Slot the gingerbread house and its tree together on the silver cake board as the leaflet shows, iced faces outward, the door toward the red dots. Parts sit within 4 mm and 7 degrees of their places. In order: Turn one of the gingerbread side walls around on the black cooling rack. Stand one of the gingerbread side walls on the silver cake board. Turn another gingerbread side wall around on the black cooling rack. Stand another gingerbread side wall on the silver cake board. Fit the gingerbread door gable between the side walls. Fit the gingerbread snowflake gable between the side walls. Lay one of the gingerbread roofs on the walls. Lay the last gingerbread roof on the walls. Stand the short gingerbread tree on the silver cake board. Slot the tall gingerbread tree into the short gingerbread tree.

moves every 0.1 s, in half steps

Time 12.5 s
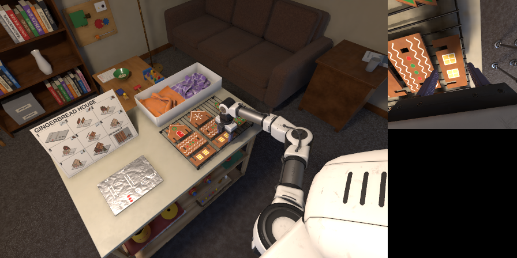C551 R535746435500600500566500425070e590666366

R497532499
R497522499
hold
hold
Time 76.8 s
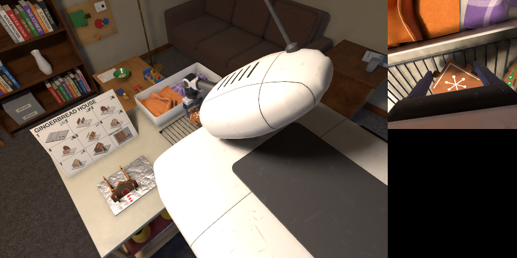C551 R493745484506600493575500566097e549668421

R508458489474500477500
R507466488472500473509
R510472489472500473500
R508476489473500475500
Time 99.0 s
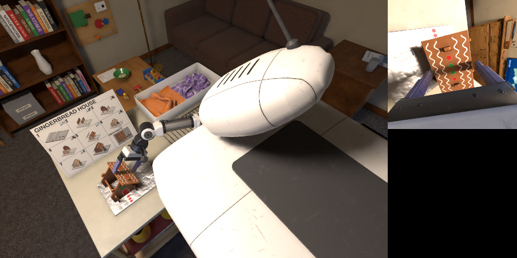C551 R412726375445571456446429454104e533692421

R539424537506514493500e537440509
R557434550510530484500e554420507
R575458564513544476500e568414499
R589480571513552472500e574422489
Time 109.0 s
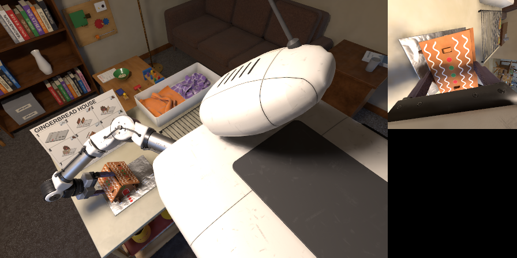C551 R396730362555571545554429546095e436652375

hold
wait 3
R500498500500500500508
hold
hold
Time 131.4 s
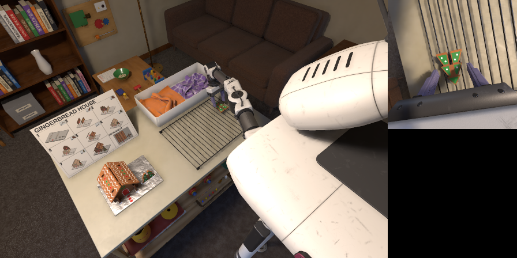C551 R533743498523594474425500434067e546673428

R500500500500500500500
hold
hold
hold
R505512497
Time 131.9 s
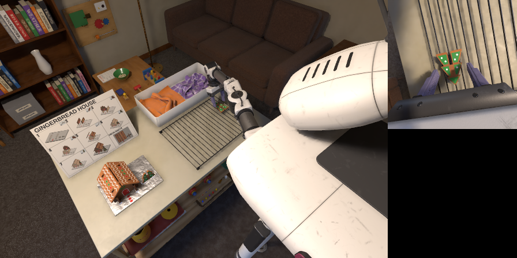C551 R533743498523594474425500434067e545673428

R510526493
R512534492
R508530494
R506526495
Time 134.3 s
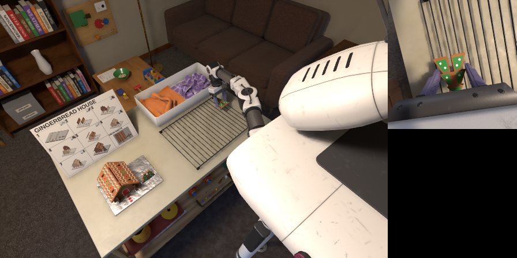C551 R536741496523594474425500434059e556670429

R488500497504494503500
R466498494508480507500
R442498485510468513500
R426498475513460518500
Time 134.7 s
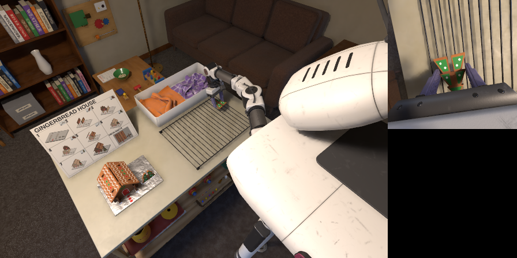C551 R530741495521596481433500426059e561668429

R418496463515456522500e557476493
R419492450516456524500e558476492
R419490437513458527500e559482490
R419486428512458530500e558492488
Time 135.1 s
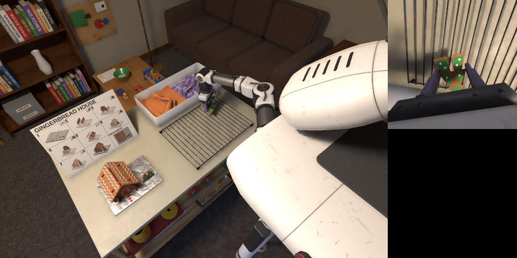C551 R513740485509599496459500409059e572663427

R421482422508460531500e556498487
R425482416506462532500e551504487
R429484410505464533500e546512485
R429484405504464531500e540520486
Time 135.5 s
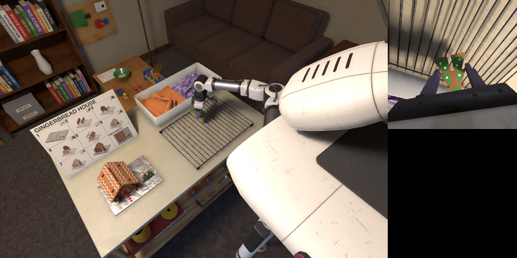C551 R498737469488599502485500401059e583664424

R428484404502466532500e533526486
R429486401498468534500e527534487
R431486400497470535500e523538487
R431486400496470533500e515544490
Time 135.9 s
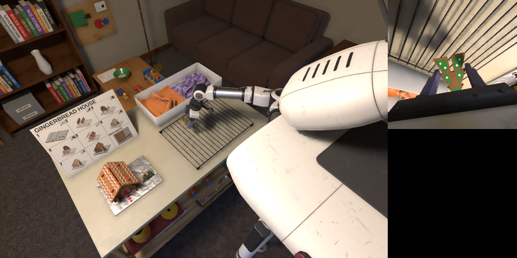C551 R484733449466594497508500400059e589669422

R430484398494472534500e507548492
R432482397491472533500e503552492
R434480398491472533500e498556490
R435480400489474534500e491558491
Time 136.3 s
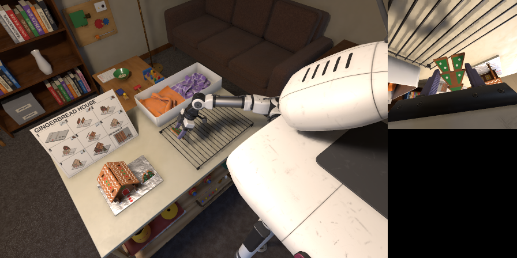C551 R470730428448584485527500404059e589679420

R434482398488474535500e485562492
R433480397485474534500e476566491
R432480395485474534500e468570489
R431480396482476533500e458572487
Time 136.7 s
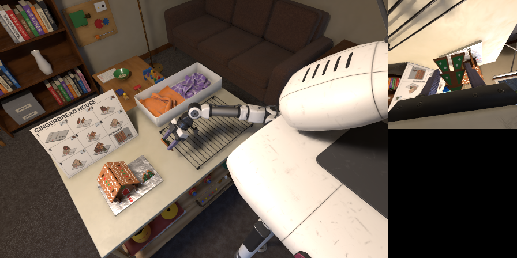C551 R456726408434568467544500410059e585692419

R432482397480476534500e452576483
R432480397479476534500
R433484401480478532500
R435490409481480529500
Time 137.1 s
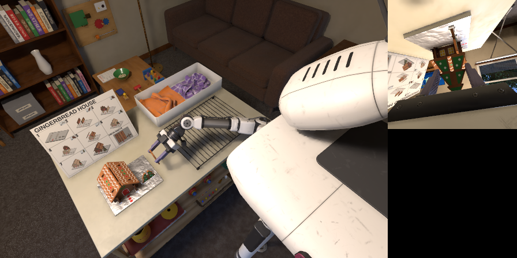C551 R442722387428546448558500419059e574707415

R445504426483484521500
R460518448490492511500e462538480
R477520471e480516492
R490512489e494504496
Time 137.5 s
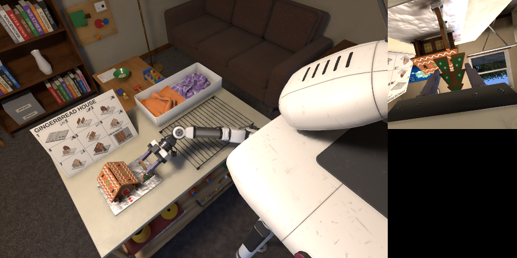C551 R434724376428535440564500423059e565716411

Re499502498
hold
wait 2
R502502499
R503508501
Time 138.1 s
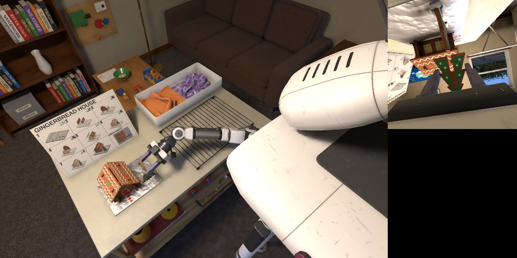C551 R433725376428535440564500423059e565716411

R503512501
R501512502498500501500
R501512502
R501512502
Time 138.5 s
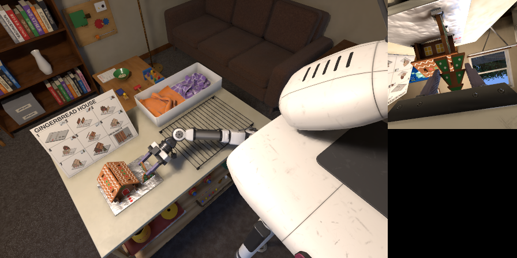C551 R434727376428534440564499423059e566718409

R502512499
R502512499
R500512500
R500512500
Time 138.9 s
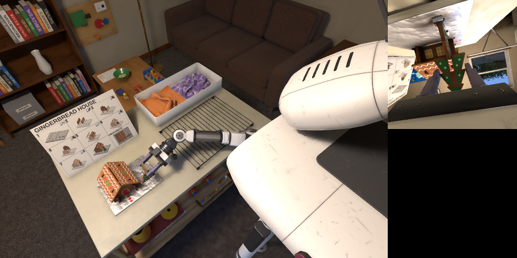C551 R434729376428534440564499423059e566719408

R500512500
R502512499
R502512499
R500512500
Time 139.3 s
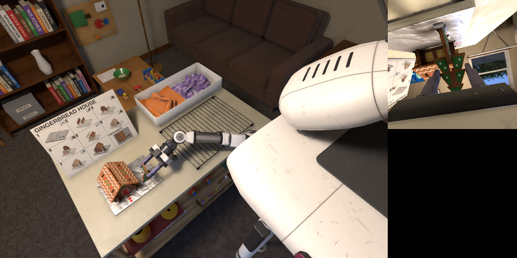C551 R434732376428534440564499423059e566721407

R500512500
R500510500
R500510500
R500512500e498498501
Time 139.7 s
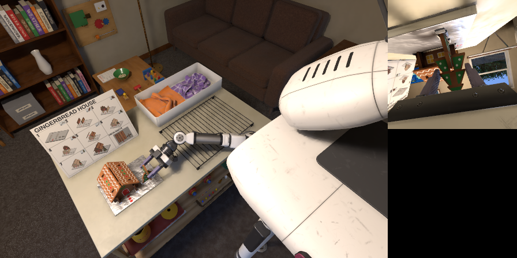C551 R434734376428534440564499423059e566722406

R500512500
R500510500
R500508500
R500508500
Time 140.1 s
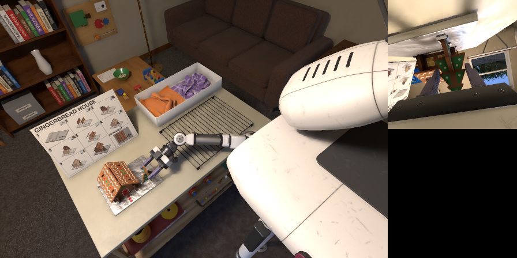C551 R434736376428534440564499423059e566722406

R501510502
R501510502
R500512500
R500512500
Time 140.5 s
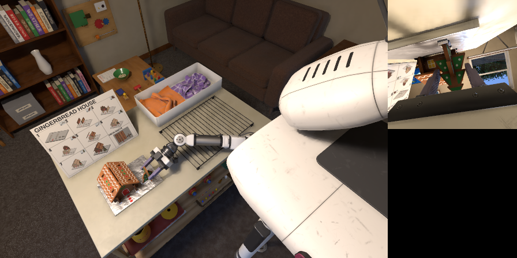C551 R434738376428534440564499423059e567723405

R500512500
R500512500
R500514500
R500514500
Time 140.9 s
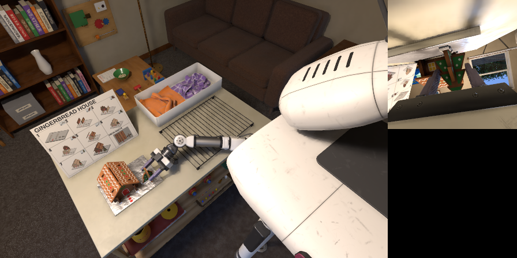C551 R434741376428534440564499423059e566724404

R500512500
R500510500
R501510502
R500510500
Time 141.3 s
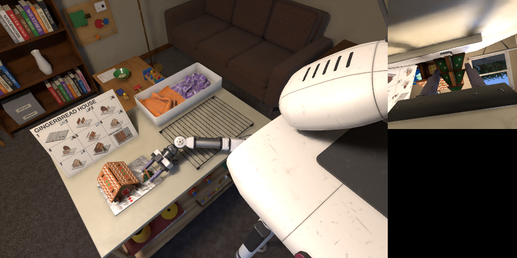C551 R434743376428534440564499423059e566725403

R500508500
hold
hold
R500504500500500500509
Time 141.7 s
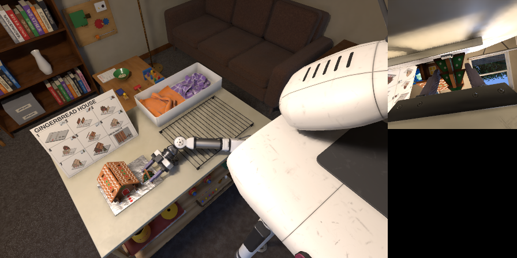C551 R434744376428534440564500423059e566726403

hold
hold
hold
R500498500
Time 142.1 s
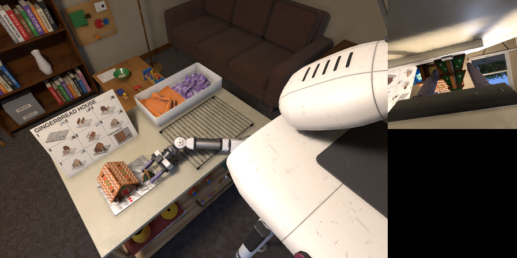C551 R434745376428534440564500423068e566726402

hold
hold
hold
R515492513
R530478526
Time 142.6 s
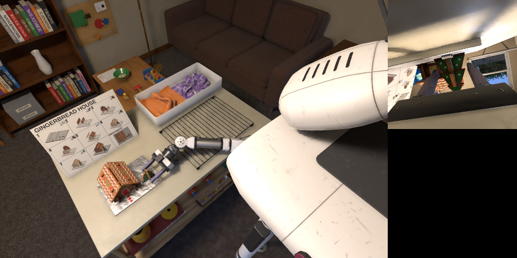C551 R435744376428534440564500423068e567726403

R542452538502500499500e537472518
R541432536505498496500
R540432523517498481500
R536444505529500464500
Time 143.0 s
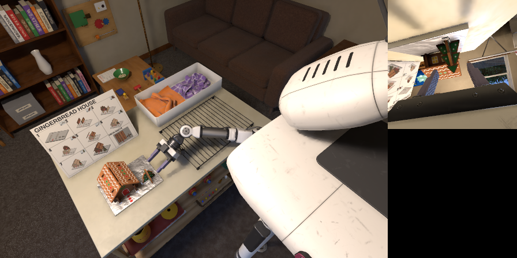C551 R444731383431544442564500423068e574716409

R539446493539500455500
R543440488539500453540
R546430489539500453540e462330564
R545424492537500456540e455336546
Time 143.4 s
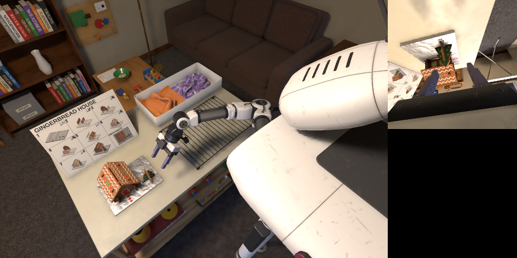C551 R453719381451577460564500423068e570685425

R537436494530500466540e459370526
R524454495519500475540e468412511
R513476498509500487529
hold
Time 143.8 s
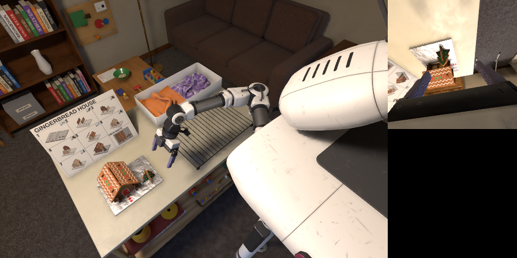C551 R457710380464588470564500423108e564665428

hold
hold
hold
hold
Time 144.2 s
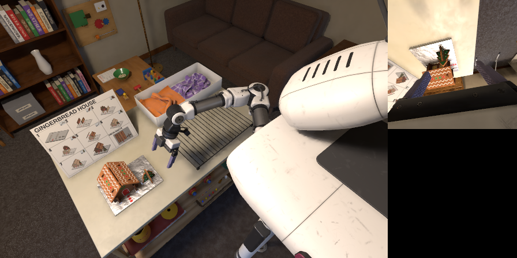C551 R457710380464588470564500423109e564665428

hold
hold
hold
hold
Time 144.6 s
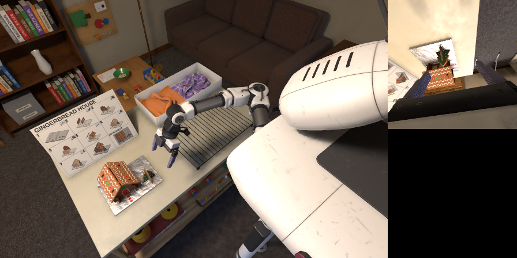C551 R457710381464588470564500423109e564665428

done
